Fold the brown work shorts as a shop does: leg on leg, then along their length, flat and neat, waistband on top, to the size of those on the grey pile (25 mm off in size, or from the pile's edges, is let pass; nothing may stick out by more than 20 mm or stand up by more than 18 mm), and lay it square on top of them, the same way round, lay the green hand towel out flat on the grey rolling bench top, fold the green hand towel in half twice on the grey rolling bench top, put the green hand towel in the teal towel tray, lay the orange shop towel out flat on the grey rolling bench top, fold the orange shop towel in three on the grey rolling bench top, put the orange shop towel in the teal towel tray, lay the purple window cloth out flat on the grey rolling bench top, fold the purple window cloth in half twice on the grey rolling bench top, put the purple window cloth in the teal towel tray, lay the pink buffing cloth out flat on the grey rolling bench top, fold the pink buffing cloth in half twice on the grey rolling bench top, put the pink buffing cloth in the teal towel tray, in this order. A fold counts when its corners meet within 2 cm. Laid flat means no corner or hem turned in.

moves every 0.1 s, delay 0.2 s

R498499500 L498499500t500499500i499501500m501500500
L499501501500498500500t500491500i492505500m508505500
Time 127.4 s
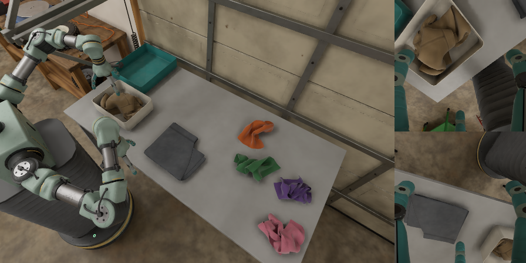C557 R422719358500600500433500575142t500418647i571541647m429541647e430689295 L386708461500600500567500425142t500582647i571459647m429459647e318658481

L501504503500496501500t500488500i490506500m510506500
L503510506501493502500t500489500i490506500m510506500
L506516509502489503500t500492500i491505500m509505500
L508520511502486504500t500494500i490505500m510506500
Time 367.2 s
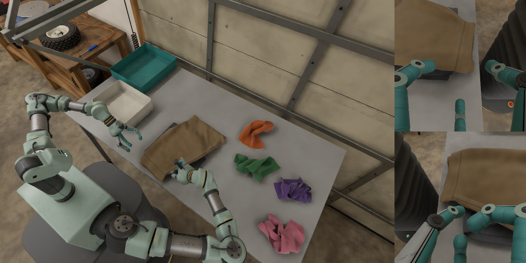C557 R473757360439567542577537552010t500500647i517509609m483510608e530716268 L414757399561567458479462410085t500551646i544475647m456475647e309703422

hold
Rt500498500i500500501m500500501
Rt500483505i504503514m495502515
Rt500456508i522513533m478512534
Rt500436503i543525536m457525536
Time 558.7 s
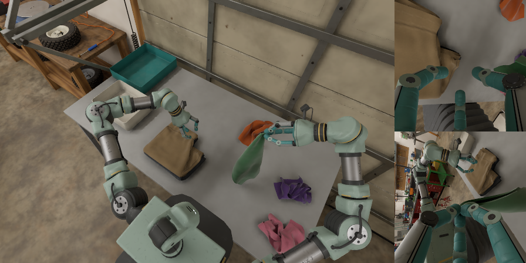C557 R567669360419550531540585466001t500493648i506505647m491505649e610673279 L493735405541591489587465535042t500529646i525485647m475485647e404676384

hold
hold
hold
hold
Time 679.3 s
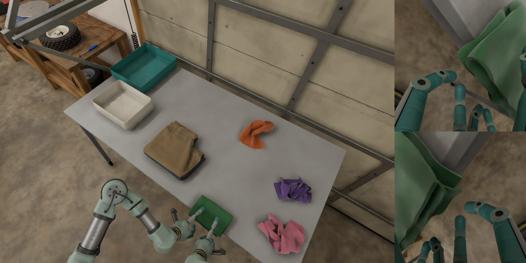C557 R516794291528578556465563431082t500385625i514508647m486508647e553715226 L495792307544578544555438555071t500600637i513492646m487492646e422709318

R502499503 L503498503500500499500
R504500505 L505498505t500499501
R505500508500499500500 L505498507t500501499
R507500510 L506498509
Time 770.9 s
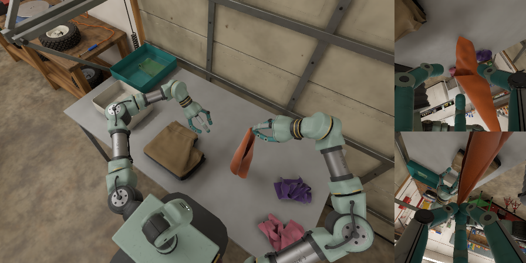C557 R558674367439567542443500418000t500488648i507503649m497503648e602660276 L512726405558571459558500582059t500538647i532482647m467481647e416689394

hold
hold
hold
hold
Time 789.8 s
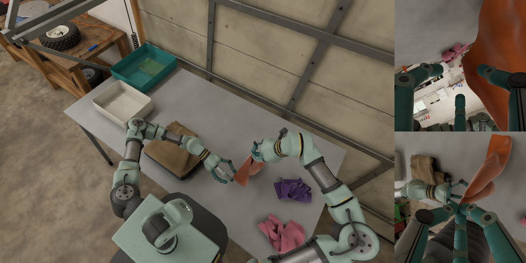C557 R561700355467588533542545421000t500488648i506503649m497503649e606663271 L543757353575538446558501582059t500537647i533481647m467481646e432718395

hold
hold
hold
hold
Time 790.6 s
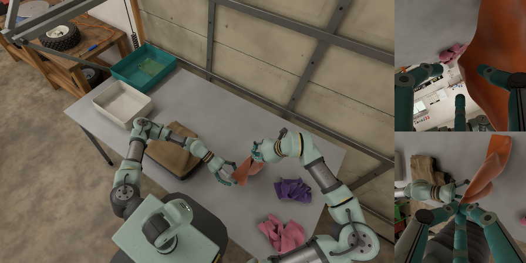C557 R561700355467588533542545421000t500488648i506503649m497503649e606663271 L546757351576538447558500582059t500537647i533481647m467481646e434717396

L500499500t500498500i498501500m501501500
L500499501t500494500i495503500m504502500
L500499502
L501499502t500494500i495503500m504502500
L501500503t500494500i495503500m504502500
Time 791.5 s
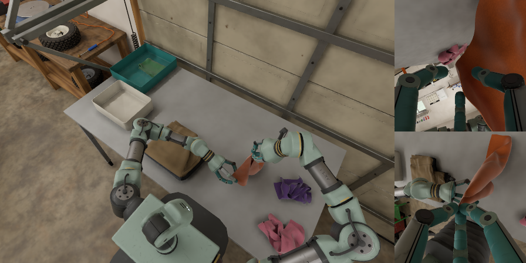C557 R561700355467588533542545421000t500488648i506503649m497503649e606663271 L547758352576538447558500582042t500527647i525486647m473484646e435718395

Lt500495500i495503500m504503500
L499499499t500495500i495503500m504502500
Lt500495500i495503500m504502500
Lt500495500i495503500m504502500
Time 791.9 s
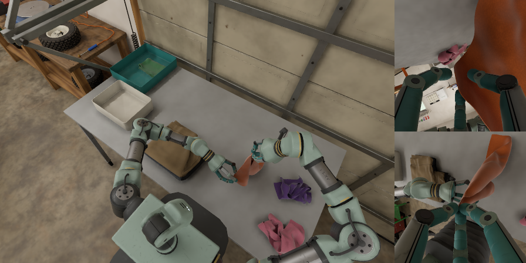C557 R561700355467588533542545421000t500488648i506503649m497503649e606663271 L547758353576538447558500582029t500520647i519489647m478488646e435718395

Lt500495500i495503500m504502500
Lt500495500i495503500m504502500
Lt500495500i495503500m504502500
Lt500495500i495503500m504503500
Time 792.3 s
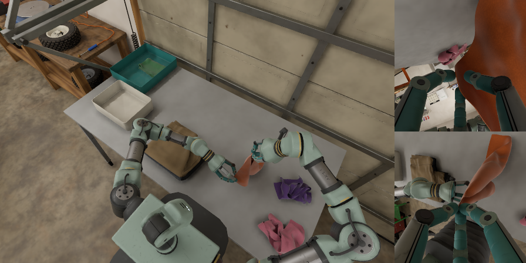C557 R561700355467588533542545421000t500488648i506503649m497503649e606663271 L547758353576538447558500582018t500514647i514492647m482490646e434718395

Lt500494500i495503500m504503500
Lt500494500i494503499m504503500
Lt500494499i494504499m504502500
Lt500492499i493505499m505503500
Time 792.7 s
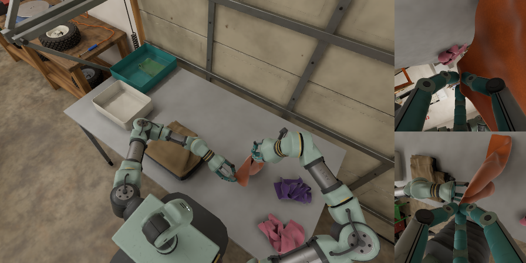C557 R561700355467588533542545421000t500488648i506503649m497503649e606663271 L547758353576538447558500582007t500509647i509495648m487492647e434718395

Lt500497498i497503498m506503499
Lm506504499
Lm507504499
Lm506504499
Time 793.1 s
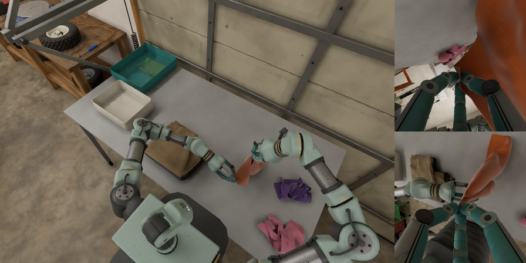C557 R561700355467588533542545421000t500488648i506503649m497503649e606663271 L547758353576538447558500582005t500508649i508493650m490493648e434718395

Lm507505498
Lm507505498
Lt500493497i493505496m506505496
Lt500490495i489508493m510507493
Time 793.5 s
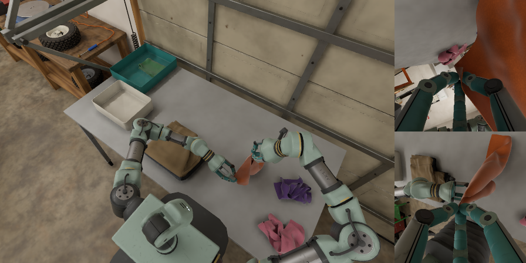C557 R561700355467588533542545421000t500488648i506503649m497503649e606663271 L547758353576538447558500582003t500509648i508494649m493495649e434718395

Lt500486493i485510491m514509490
hold
hold
hold
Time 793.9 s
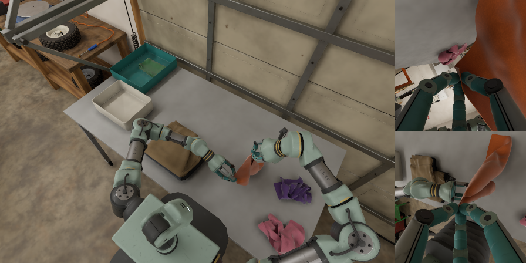C557 R561700355467588533542545421000t500488648i506503649m497503649e606663271 L547758353576538447558500582000t500509648i506495648m496495647e434718395

hold
hold
hold
hold
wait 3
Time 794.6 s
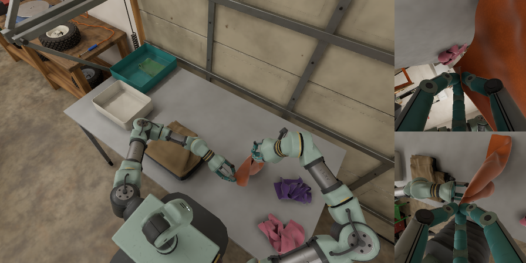C557 R561700355467588533542545421000t500488648i506503649m497503649e606663271 L547758353576538447558500582000t500509648i506495648m496495647e434718395

hold
hold
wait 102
R500498499500501501500 L498497501501500501500
R501498499500503502500 L496495504503499502500
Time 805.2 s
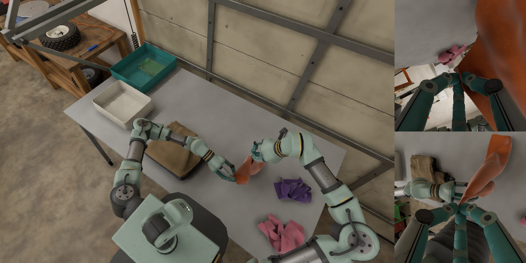C557 R561700355467588533542545421000t500488648i506503649m497503649e606663271 L547758353576538447558500582000t500509648i506495648m497495647e434718395

R503497499500505503500 L493492507505499503500
R505496499500506503500 L490489509507499505500
R506495499500507504500 L488485513509498507500
R507494500500509505500 L486481516510498508500
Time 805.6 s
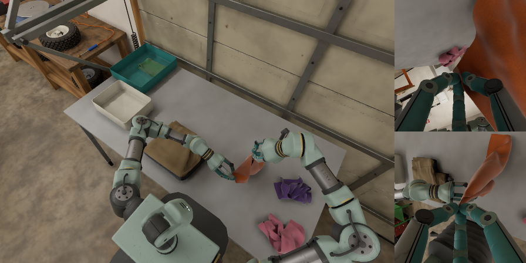C557 R562700355466587535536546419000t500488648i506503649m497503649e606664270 L545756355575543449557498582000t500509648i506495648m497495647e433712397

R508493500500510506500 L486478519512497509500
R509492500499511507500 L486476520512497510500
R510492501499511507500 L488472521513497510500e501440494
R512491502499511507500 L489469521513497510500
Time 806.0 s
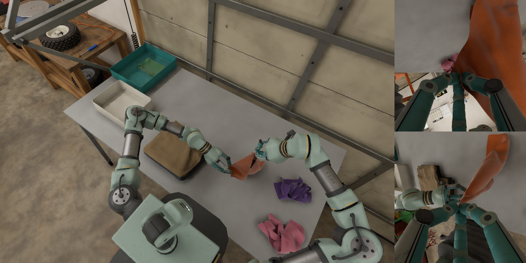C557 R565698356464585539523548415000t500488648i506503649m497503649e608665268 L539749362571557459554493584000t500509648i506495648m497495647e432692397

R512491503500511506500 L489467521513497510500
R512489504500512506500 L489467522513497510500
R511490504500511506500 L492469522512497510500
R512490505499511506500 L496469521512498510500
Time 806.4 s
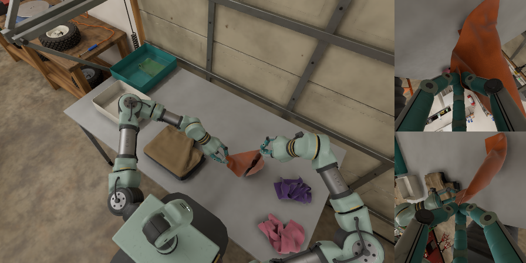C557 R569695357463583542509548413000t500488648i507503649m497503649e608666267 L536740370565570470552487584000t500509648i506495648m497495647e431676394

R512491505499510506500 L499468520512498510500
R511490505500510506500 L500466520512497509500
R511489505500510506500 L501465519512497509500
R511488505500510505500 L502464519511497509500
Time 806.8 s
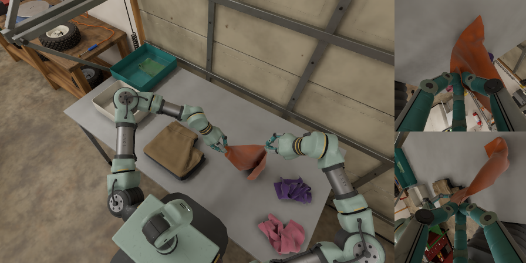C557 R574691360462580547491547412000t500488648i507503649m497503649e608666266 L534728380555582485552480583000t500509648i506495648m497495647e433659388

R511488506499510505500 L503463520511498509500
R510489507499510505500 L503464520511498508500
R510490508500510505500 L504464519511498508500
R510490508500509505500 L505465518511497508500
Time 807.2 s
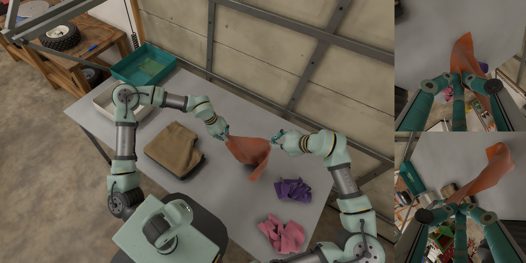C557 R579688362463578551477545414000t500488648i507503649m497503649e608665266 L535715387546589498552475582000t500509648i506495648m497495647e438648382

R510489507500509505500 L507464516511497508500
R511489506500509505500 L508463514510497508500
R512490506500509505500 L509463514510498507500
R513490506500509505500 L509464515510498507500
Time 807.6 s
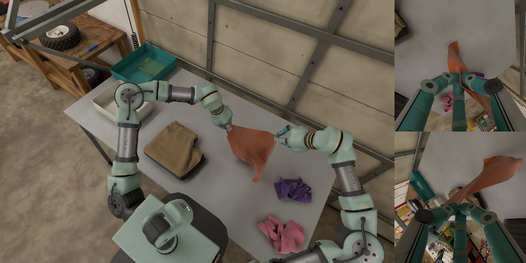C557 R583684365464576555464543417000t500488648i507503649m497503649e608665267 L537702394537592512552469580000t500509648i506495648m497495647e446639374

R511491507499508505500 L508466515510498507500
R510492507499508504500 L507468515509498507500e528494487
R508493506500507503500 L506473513508498506500
R506493505500506503500 L506479510506498504500
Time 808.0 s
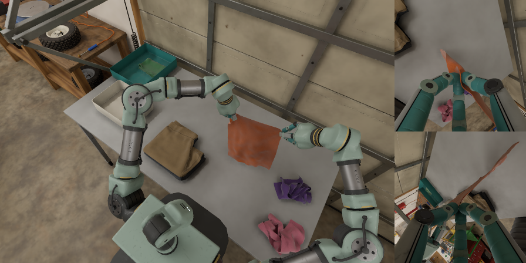C557 R588681368465574558453540421000t500488648i507503649m497503649e607664269 L540690400528593523553465577000t500509648i506495648m497495647e455634368

R504494504500504502500 L505484506505499503500
R502494503500503502500 L504487503504499502500
L501492501e511503499
hold
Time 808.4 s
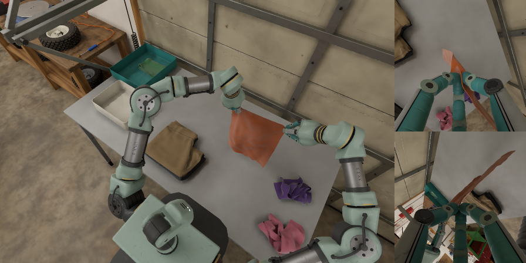C557 R590679370467573560447538424000t500488648i507503649m497503649e606663270 L543684404523593530554463576000t500509648i506496648m497495647e461633364

L498499500500500500500
L498499500
hold
R499499499
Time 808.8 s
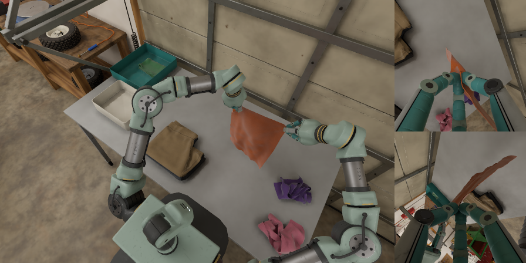C557 R590679371467573560446538425000t500488648i507503649m497503649e606663270 L543683404522593531554462576000t500509648i506496648m497495647e462633364

hold
hold
hold
hold
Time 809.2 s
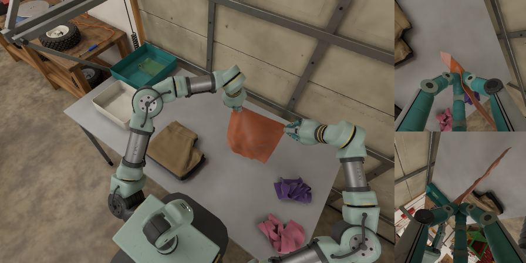C557 R590679370467573560446538425000t500488648i507503649m497503649e606663270 L543683404522593531554462576000t500509648i506496648m497495647e462633364

R497498500 L497499501
hold
hold
hold
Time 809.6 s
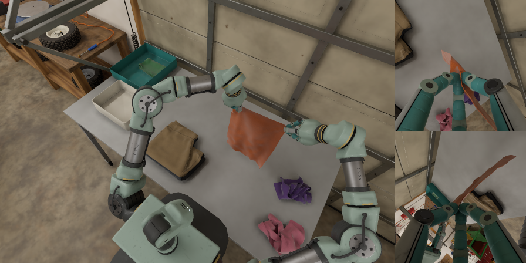C557 R590679371467573560446538425000t500488648i507503649m497503649e606663270 L543683404522593531554462576000t500509648i506496648m497495647e462633364

hold
R498499499 L498499499
hold
hold
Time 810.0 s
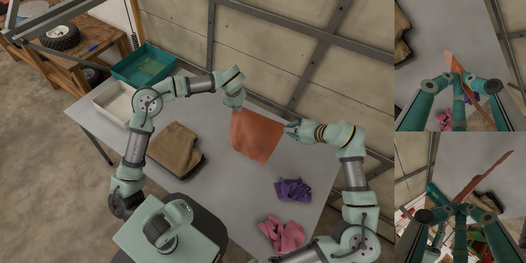C557 R590679371467573560446538425000t500488648i507503649m497503649e606663270 L543683404522593531554462576000t500509648i506496648m497495647e462633365

hold
hold
hold
hold
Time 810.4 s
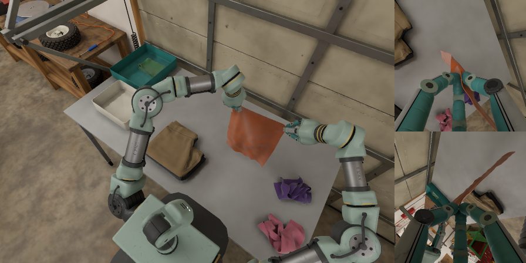C557 R590679371467573560446538425000t500488648i507503649m497503649e606663270 L543683404522593531554462576000t500509648i506496648m497495647e462633365

hold
hold
hold
hold
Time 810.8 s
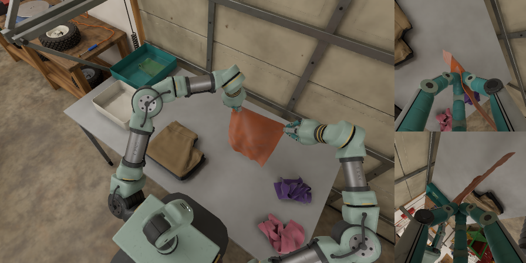C557 R590679371467573560446538425000t500488648i507503649m497503649e606663270 L543683404522593531554462576000t500509648i506496648m497495647e462633365

hold
hold
hold
hold
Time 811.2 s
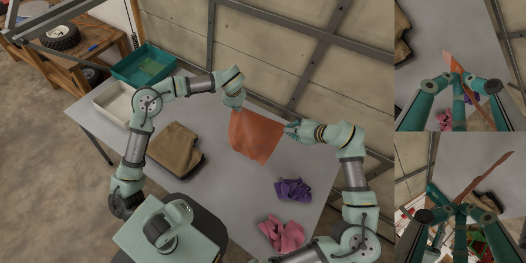C557 R590679371467573560446538425000t500488648i507503649m497503649e606663270 L543683404522593531554462576000t500509648i506496648m497495647e462633365

hold
hold
hold
hold
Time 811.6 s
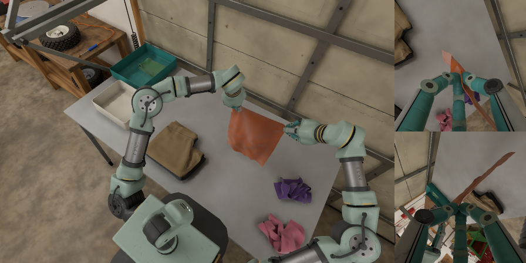C557 R590679371467573560446538425000t500488648i507503649m497503649e606663270 L543683404522593531554462576000t500509648i506496648m497495647e462633365

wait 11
R500500502 L500500502
R503501506501500499500 L502501506501500499500
R506503511 L505502510502500499500
R508504515502500498500 L508504513503500498500
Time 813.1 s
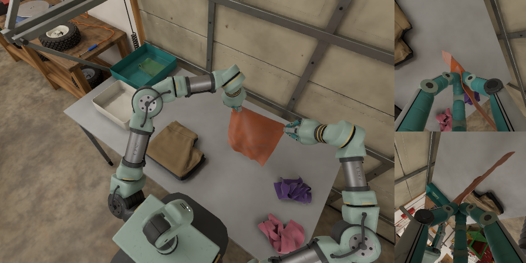C557 R590679371467573560446538425000t500488648i507503649m497503649e606663270 L543683405522593531554462576000t500509648i506496648m497495647e462633365

R510506517503500497500 L511507515503500498500
R511508518505500496500 L512509518504500497500
R512509519505501496500 L512510520505500496500
R512510519505501497500 L512511521505500496500
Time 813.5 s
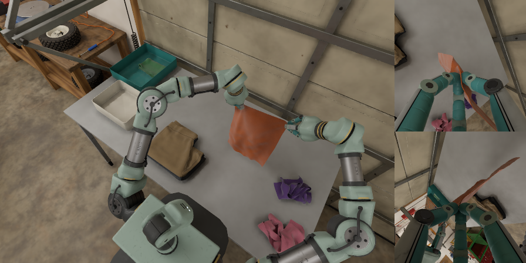C557 R594682378469571563448542426000t500488648i507503649m497503649e605665275 L547686411524591534553458574000t500509648i506496648m497495647e466637367

R512510518504500497500 L511511519504500496500
R512510517504500497500 L511511517504500497500
R510511516504500498500 L510510516504500497500
R508511515504500498500 L509512514503500498500
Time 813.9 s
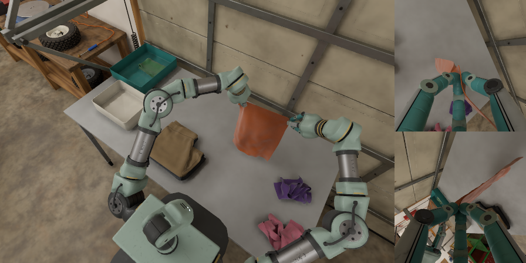C557 R600686385472569566449548428000t500488648i507503649m497503649e604669280 L552690418528588539551452572000t500509648i506496648m497495647e469641370

R506514511503500498500 L507513510503500498500
R504515507503500497500 L504515505503500498500
R500515500 L500513500
R497512495 L496512496
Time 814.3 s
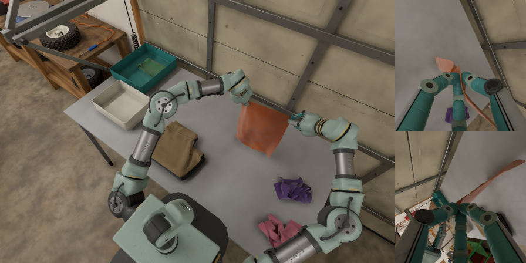C557 R603691390473567569451552430000t500488648i507503649m497503649e604673283 L556695423530585542550448570000t500509648i506496648m497495647e471645372

R494510491 L493511492e494506509
R492510489 L491510490
R491510488 L489511488
R491511487 L489510487
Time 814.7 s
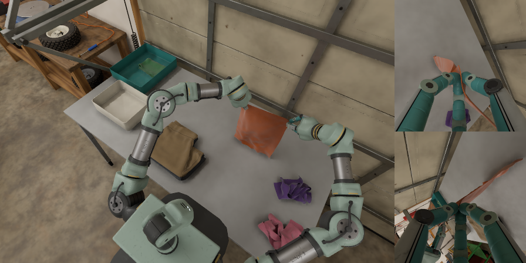C557 R602696388474567570451553431000t500488648i507503649m497503649e607676279 L554700421531585543549447569000t500509648i506496648m497495647e468645374

R490510486 L488510486
R490509486 L489508487
R490506487 L490507488
R491504489 L491504490
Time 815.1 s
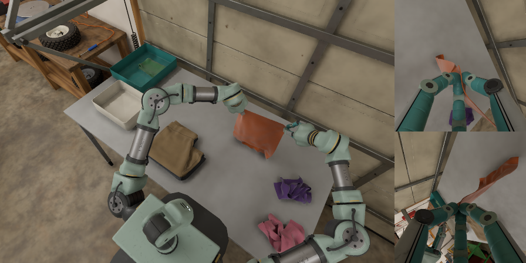C557 R599700383474567570451554431000t500488648i507503649m497503648e610678273 L551704416531585543549447569000t500509648i506496648m497495647e464644375

R493502492 L493503492
R494502494 L494502494
hold
hold
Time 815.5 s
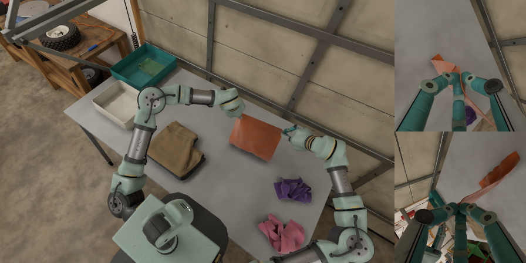C557 R596702380474567570451553431000t500488648i507503649m497503648e612679270 L549706413531585543549447569000t500509648i507496648m497495647e461643375

hold
hold
hold
hold
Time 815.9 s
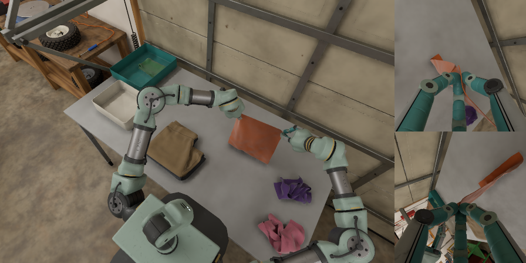C557 R596702380474567570451553431000t500488648i507503649m497503648e612679270 L548706413531585543549447569000t500509648i507496648m497495647e461643375

hold
B498500500
B488500501
B472499501
